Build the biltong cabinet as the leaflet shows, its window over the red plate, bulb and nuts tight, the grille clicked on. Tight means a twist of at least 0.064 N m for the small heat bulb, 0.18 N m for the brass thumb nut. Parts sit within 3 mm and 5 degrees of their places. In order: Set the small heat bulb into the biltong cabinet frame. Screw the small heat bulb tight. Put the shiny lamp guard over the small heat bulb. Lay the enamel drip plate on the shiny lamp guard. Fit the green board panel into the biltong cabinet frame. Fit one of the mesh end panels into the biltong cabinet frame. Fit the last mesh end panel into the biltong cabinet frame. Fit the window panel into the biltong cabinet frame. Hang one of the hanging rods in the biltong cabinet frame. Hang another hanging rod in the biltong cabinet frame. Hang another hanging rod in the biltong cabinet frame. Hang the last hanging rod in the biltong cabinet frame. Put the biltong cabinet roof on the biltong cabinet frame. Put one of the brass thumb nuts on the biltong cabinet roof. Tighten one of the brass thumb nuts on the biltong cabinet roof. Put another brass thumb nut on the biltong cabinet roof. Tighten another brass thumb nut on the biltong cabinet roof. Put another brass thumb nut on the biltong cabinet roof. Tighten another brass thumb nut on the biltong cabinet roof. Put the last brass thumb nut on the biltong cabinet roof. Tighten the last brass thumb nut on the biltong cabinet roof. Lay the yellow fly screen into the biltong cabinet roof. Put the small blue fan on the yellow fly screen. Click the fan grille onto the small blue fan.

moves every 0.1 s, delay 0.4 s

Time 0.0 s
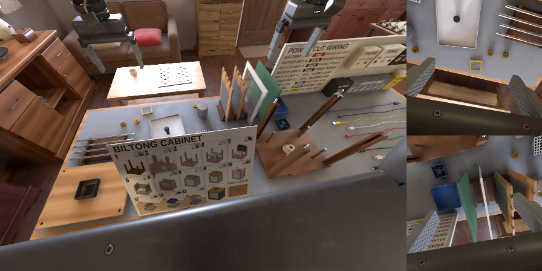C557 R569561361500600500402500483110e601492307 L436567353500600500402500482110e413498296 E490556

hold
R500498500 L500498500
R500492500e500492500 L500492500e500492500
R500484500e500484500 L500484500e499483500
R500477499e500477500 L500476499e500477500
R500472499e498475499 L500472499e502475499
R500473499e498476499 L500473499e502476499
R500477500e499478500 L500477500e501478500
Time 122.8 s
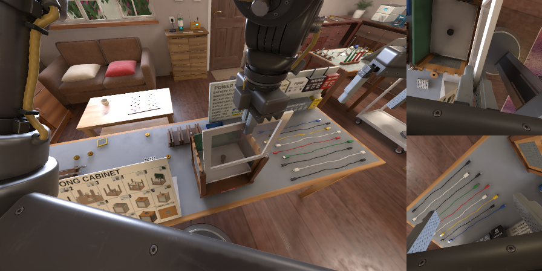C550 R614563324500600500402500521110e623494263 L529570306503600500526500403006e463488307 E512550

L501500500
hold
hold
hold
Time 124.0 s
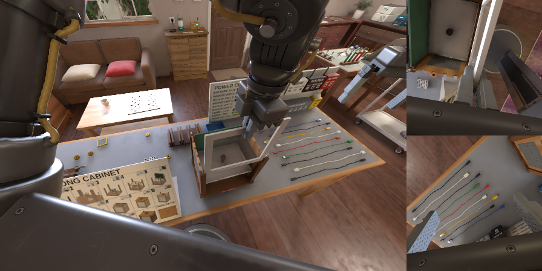C550 R614563324500600500402500521110e623494263 L530577306500600500526500403006e468491309 E512550

L501542500
L501542500
L500542499
L500539499
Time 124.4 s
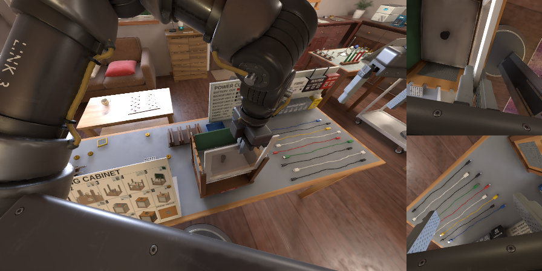C550 R614563324500600500402500521110e623494263 L530595306500600500526500403006e473501315 E512550

L500533500
L500523500
L500514500
L500509500
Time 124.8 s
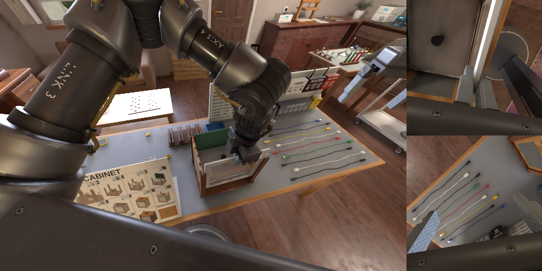C550 R614563324500600500402500521110e623494263 L530613306500600500526500403006e478513321 E512550

L500506501
L500503501
hold
hold
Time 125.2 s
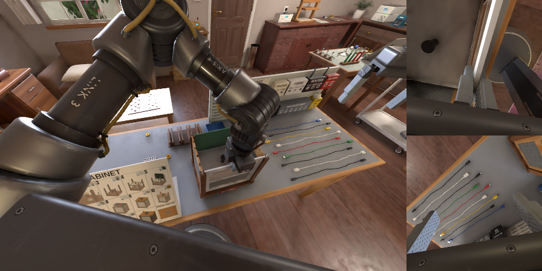C550 R614563324500600500402500521110e623494263 L530624306500600500526500403006e481521323 E512550

L500500501
hold
hold
hold
L500499500
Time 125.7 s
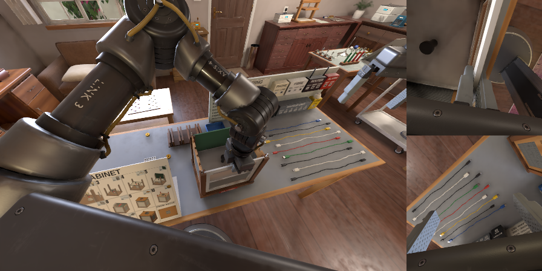C550 R614563324500600500402500521110e623494263 L530626306500600500526500403006e481522324 E512550

hold
hold
hold
L500500500500500500520
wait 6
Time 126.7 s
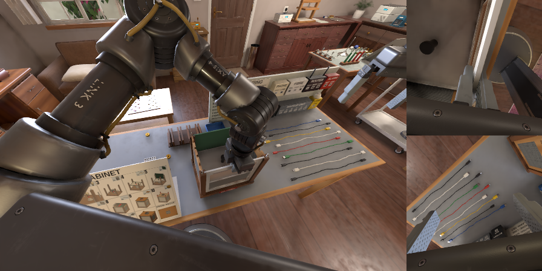C550 R614563324500600500402500521110e623494263 L530626306500600500526500403014e481522324 E512550

hold
L500489500
L501478500
L500472499
L496473499
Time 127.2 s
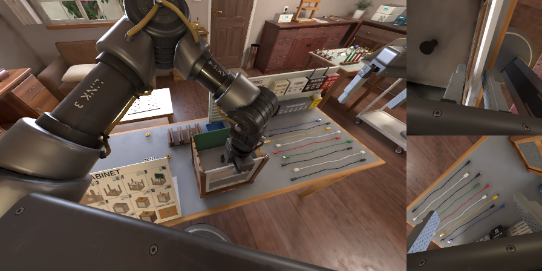C550 R614563324500600500402500521110e623494263 L530626306500600500526500403026e481522324 E512550

L484480500500499500500
L470487503499497500500
L453491507499493500500
L441492512500489500506e445489512
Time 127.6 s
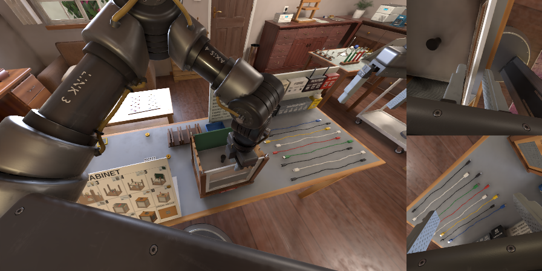C550 R614563324500600500402500521110e623494263 L530617306500600500526500403026e479517322 E512550

L437493515500483500500e440490510
L437495517500478501500e437494508
L438499520499474501500e436500506
L438503523499472501500e434505503
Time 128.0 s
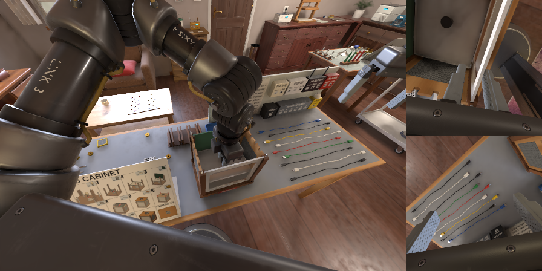C550 R614563324500600500402500521110e622494263 L515611308501600500533499406026e466511325 E512550

L438505524500471501500e434507499
L437506524500470501500e433510495
L438507522500471500500e435512490
L437510521500470500500e436515486
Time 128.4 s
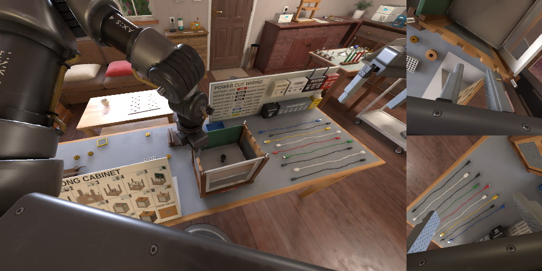C550 R614563324500600500402500521110e623494263 L490610316501600499561499421032e440509329 E512550

L437512521500470501500
L439512522500471501500
L441513522500471501500e446530480
L441515522500471501500
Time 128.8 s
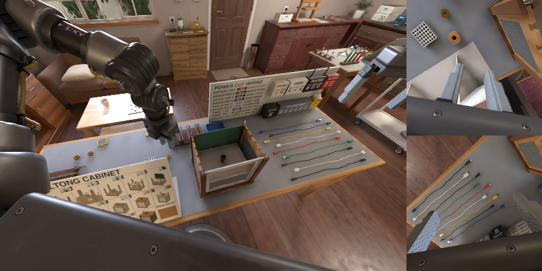C550 R614563324500600500402500521110e623494263 L463613326501600499589499454032e412513327 E512550

L441518521501471501500
L441520519501471501500
L441520516500471501500
L439519514500471501500e470520474
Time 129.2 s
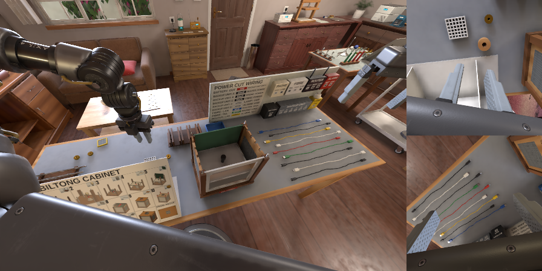C550 R614563324500600500402500521110e623494263 L438618335501600499600499496032e387523319 E512550

L437517512501471501500e473518473
L436516509501471501500e476517473
L436517505500470501500
L436518503500470501500
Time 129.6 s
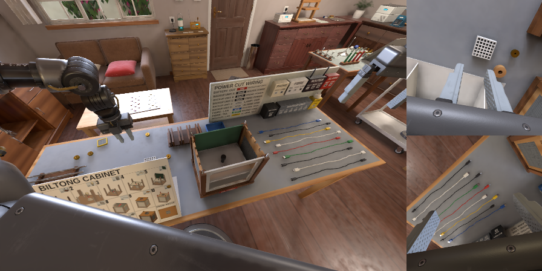C550 R614563324500600500402500521110e623494263 L413626342501600499593499537032e370535309 E512550

L435518501501471501500
L435517499501471501500
L436515497500471501500e488519482
L437514495500471501500
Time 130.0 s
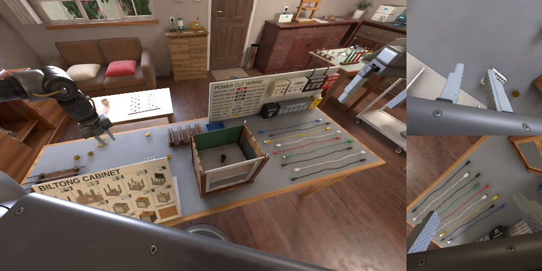C550 R614563324500600500402500521110e623494263 L386634345501600499569500573032e359542297 E512550

L436516491500470501500
L436517488500471501500
L437517484500474502500
L438515481501476502500
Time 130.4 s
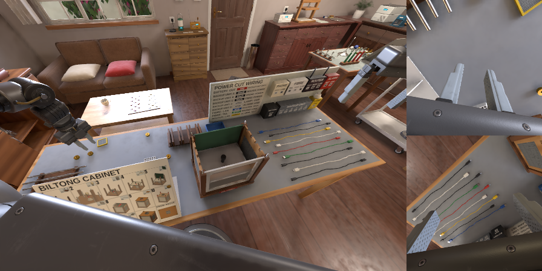C550 R614563324500600500402500521110e623494263 L360641344502600499533500594032e353551288 E512550

L441512479501482501500
L445509479500487501500e504513508
L456505481500493501500e505512509
L470503485501497501500
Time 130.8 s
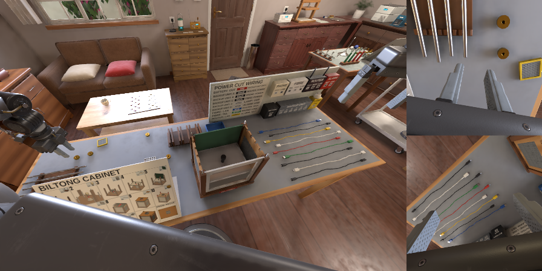C550 R614563324500600500402500521110e623494263 L333648337501600499493501600032e352555285 E512550

L484500492
hold
hold
hold
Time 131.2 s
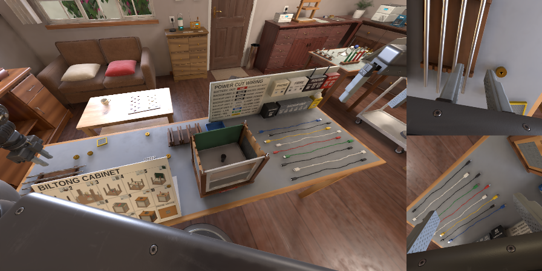C550 R614563324500600500402500521110e623494263 L312652328501600499476501597032e353560287 E512550

hold
hold
L500510499500500500490
L500521498
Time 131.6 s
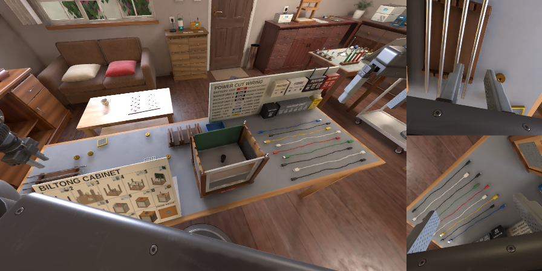C550 R614563324500600500402500521110e623494263 L310652327500600500476500597032e353561287 E512550

L498529497
L497533498
L498535498
L499533498
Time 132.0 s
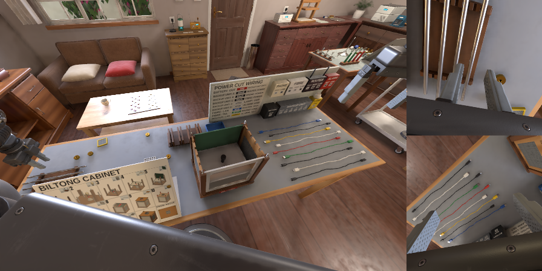C550 R614563324500600500402500521110e623494263 L310655327500600500476500597026e353561287 E512550

L499527499
L500519500
L500510500
hold
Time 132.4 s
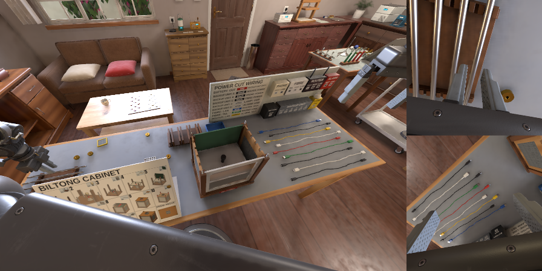C550 R614563324500600500402500521110e623494263 L309669326501600500476500597022e355569290 E512550

hold
L499499500500500500478
hold
L500500500
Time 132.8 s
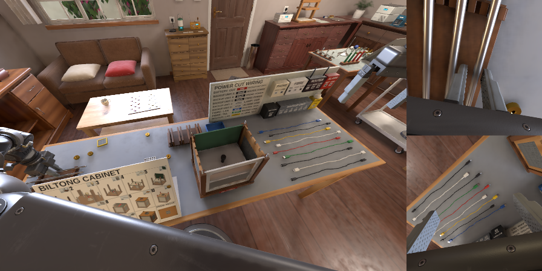C550 R614563324500600500402500521110e623494263 L309676325500600500476500597022e358576292 E512550

hold
hold
hold
L500489499
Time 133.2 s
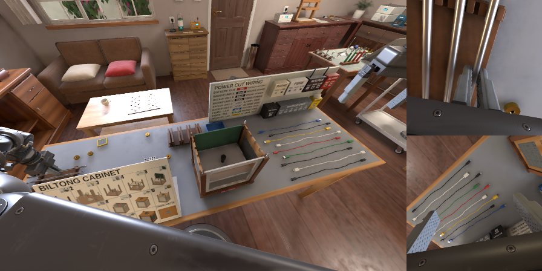C550 R614563324500600500402500521110e623494263 L309675326500600500476500597009e358576293 E512550

L502480499
L512479501500499500500
L527484504
L542483506
L554480507
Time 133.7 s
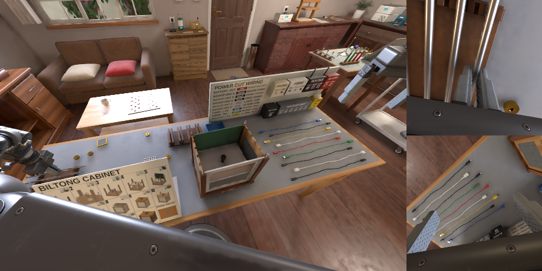C550 R614563324500600500402500521110e623494263 L309673325500600500476500597009e357574292 E512550

L558478507
L559477508
L560476508
L562475507
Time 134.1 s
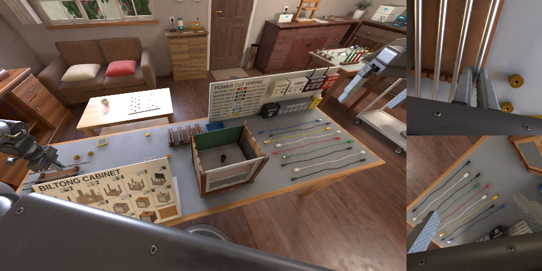C550 R614563324500600500402500521110e623494263 L322665327500600500475500597009e352564284 E512550

L562474505
L561474505
L559476506
L560476508
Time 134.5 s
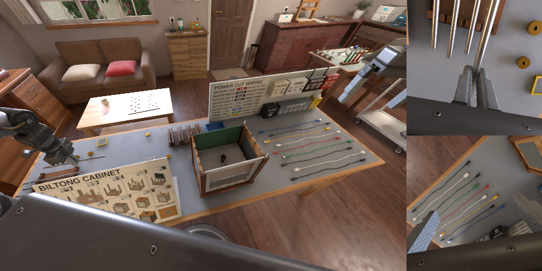C550 R614563324500600500402500521110e623494263 L346656330499600500476499597009e348560276 E512550

Re500500501 L560477509499499499500e512492530
L562477509e516490535
L562478508e520484538
L564478506e525475542
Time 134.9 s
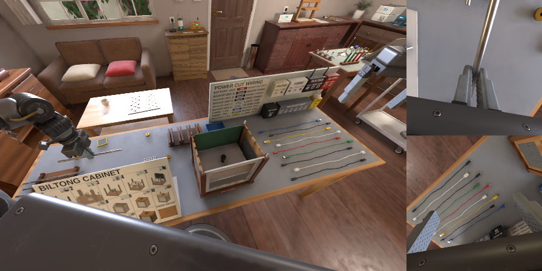C550 R614563324500600500402500521110e623494263 L371645333499600501476499597009e349558279 E512550

L562477506e531465543
L560475504e534460540
L559475505e539463539
L558477507e541471537
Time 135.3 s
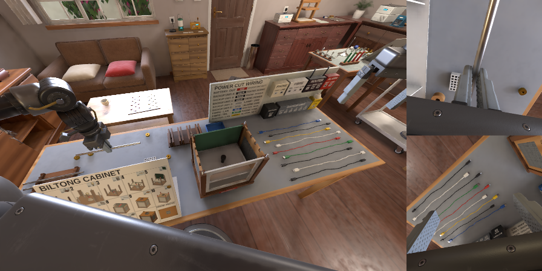C550 R614564324500600500402500521110e623495263 L396636336500600501475499597009e355555292 E512550

L559477508499499499500e547469535
L559476507e549467530
L559476506e550471526
L561476506e552477524
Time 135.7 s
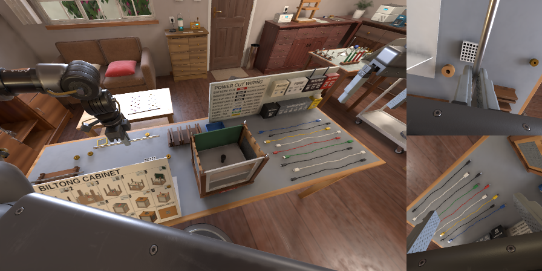C550 R614563324500600500402500521110e623494263 L421625339500600501475499597009e369539309 E512550

L562478505e554480522
L565479504e558481519
L566484502
L565487501500500500500
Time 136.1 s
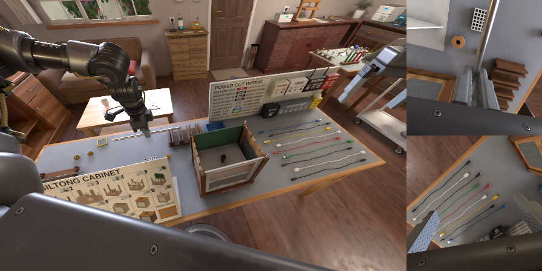C550 R614563324500600500402500521110e623494263 L445615341500600500474500597009e389526322 E512550

L564491499
L563494497e559495506
L563499496e559498503
L563503496e560503501
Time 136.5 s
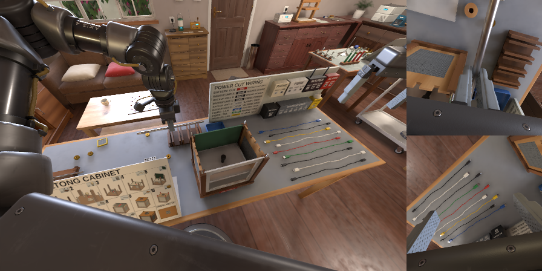C550 R614563324500600500402500521110e623494263 L472608343500600500474500597009e412519330 E512550

L560508497e557509500
L554510498e552510497
L541509499e540509496
L528508499e527507496
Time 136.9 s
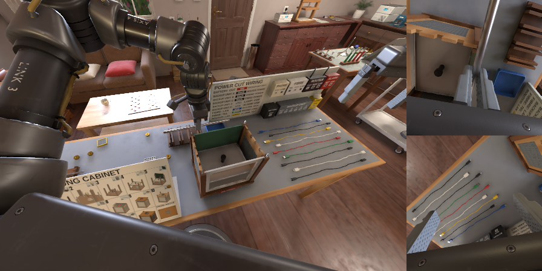C550 R614563324500600500402500521110e623494263 L495606342500600500474500597009e438517333 E512550

L514511500
L504514500
L500510501
hold
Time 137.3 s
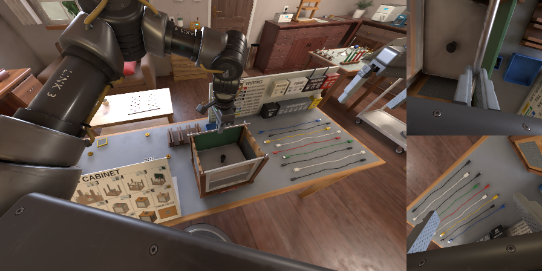C550 R614563324500600500402500521110e622494263 L519610341499600499474500597009e460521332 E512550

hold
hold
L499499499
hold
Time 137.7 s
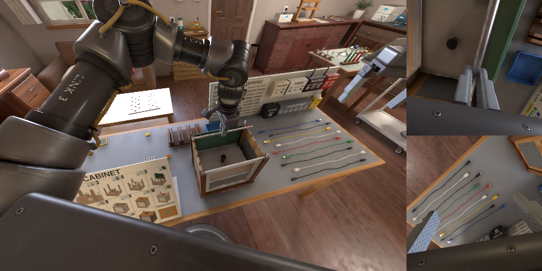C550 R614563324500600500402500521110e623494263 L522614341500600500474500597009e465524332 E512550

hold
hold
L498506499
L496512499
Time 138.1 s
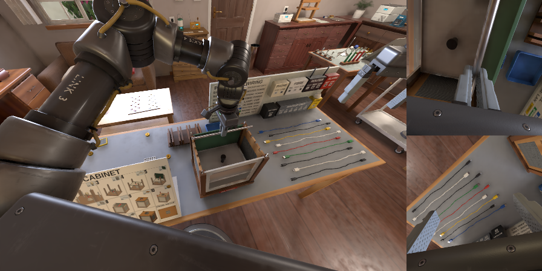C550 R614563324500600500402500521110e623494263 L522614341500600500474500597009e464524332 E512550

L497513500
L499511500
L500509500
L500506500
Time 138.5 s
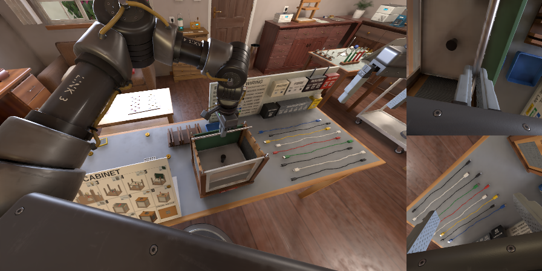C550 R614563324500600500402500521110e623494263 L521616341500600500474500597009e464525332 E512550

L500503500
hold
hold
hold
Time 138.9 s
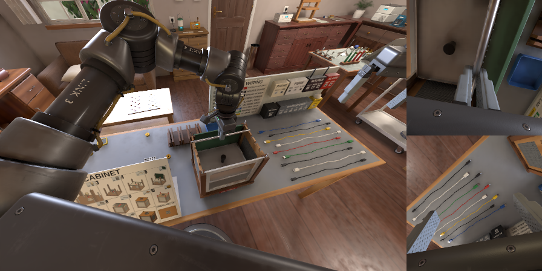C550 R614563324500600500402500521110e623494263 L521620341500600500474500597009e464528333 E512550

L500500500500500500515
L500500499500500500510
hold
hold
hold
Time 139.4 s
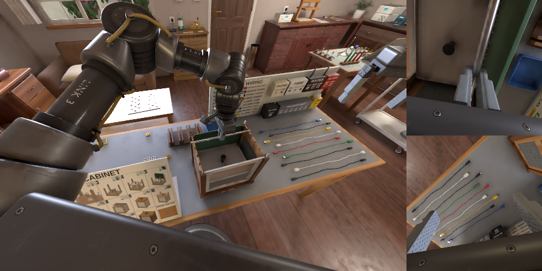C550 R614563324500600500402500521110e623494263 L521621341500600500474500597009e464529334 E512550

hold
hold
hold
L500489500
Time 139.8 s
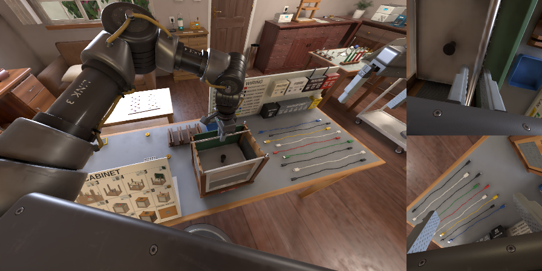C550 R614563324500600500402500521110e623494263 L521621341500600500474500597019e464529334 E512550

L500479501
L495475500
L488478498
L471477498e470480499
L456477497500500500513e455479500
L445482495e446483500
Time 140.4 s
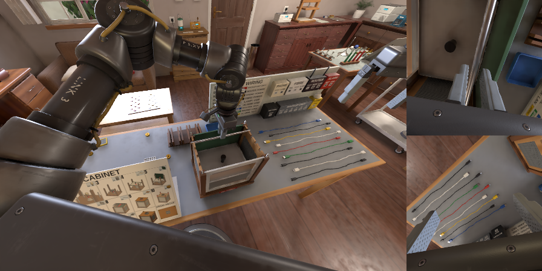C550 R614563324500600500402500521110e623494263 L521615341500600500474500597019e463526333 E512550

L439488493
L437496494
L435501496
L436509497e439506493
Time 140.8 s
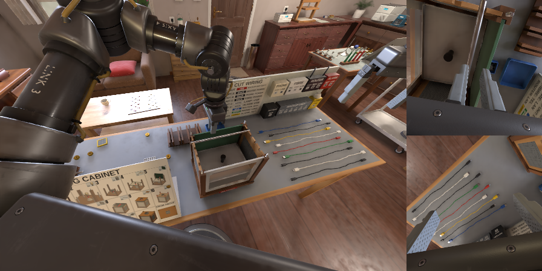C550 R614563324500600500402500521110e622494263 L507606340500600500474500597019e451518332 E512550

L436515497e441511491
L438519497e443514489
L438521497e443516485
L439522499
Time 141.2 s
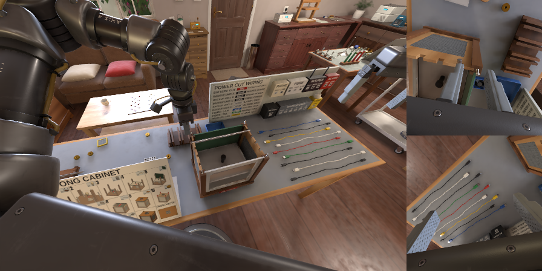C550 R614563324500600500402500521110e623494263 L481605338501600500474500597032e426516332 E512550

L440523501
L440525500
L439527498500501500500
L439527498e453525468
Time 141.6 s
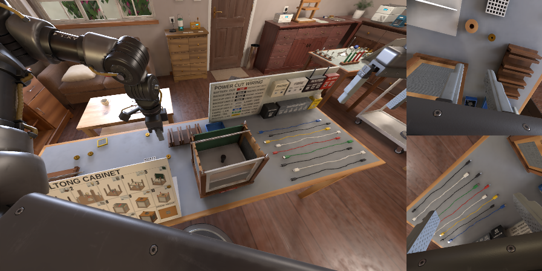C550 R614563324500600500402500521110e623494263 L455613337501600500474500597032e401522327 E512550

L440526498e458523466
L441523498e463523465
L443521498500500501500e467522465
L441521496e469522462
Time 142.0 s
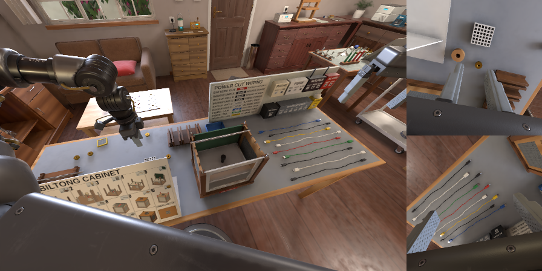C550 R614563324500600500402500521110e623494263 L430624336501600500475501597032e379533317 E512550

L440523493e472522461
L441522492
L442520492
L441517493
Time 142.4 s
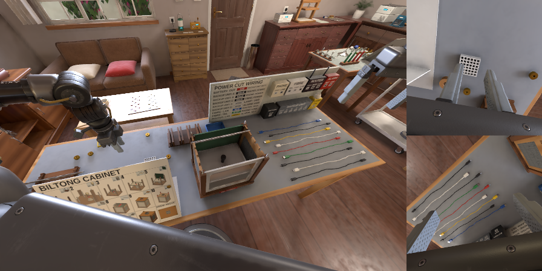C550 R614563324500600500402500521110e623494263 L405634336501600500475501597032e363543302 E512550

L440516495
L440515494
L439514492
L437512489
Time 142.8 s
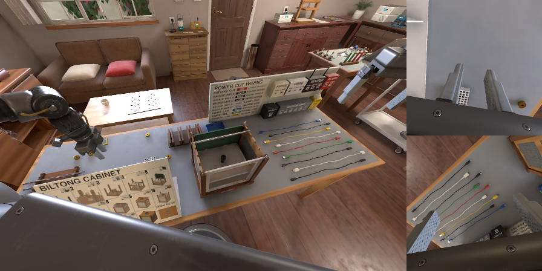C550 R614563324500600500402500521110e623495263 L380643333501600499475501597032e352552286 E512550

L436510487
L437508486
L439507486
L443504485
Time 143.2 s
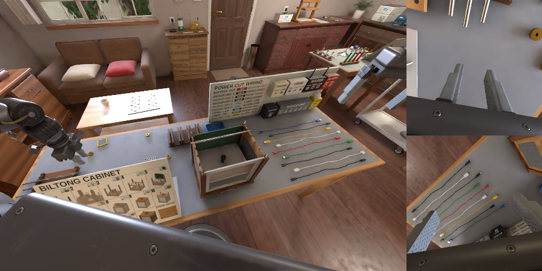C550 R614564324500600500402500521110e623495263 L355650329501600499475501597032e348558275 E512550

L448500485
L456498487
L467498491
L482498496
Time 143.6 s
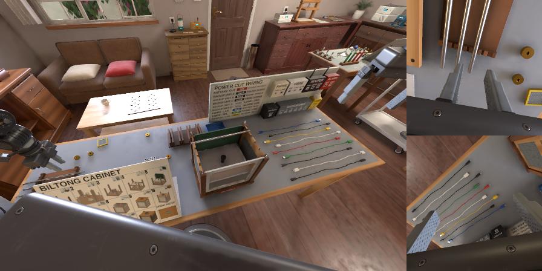C550 R614563324500600500402500521110e623495263 L329653323501600499475501597032e347560271 E512550

hold
hold
hold
hold
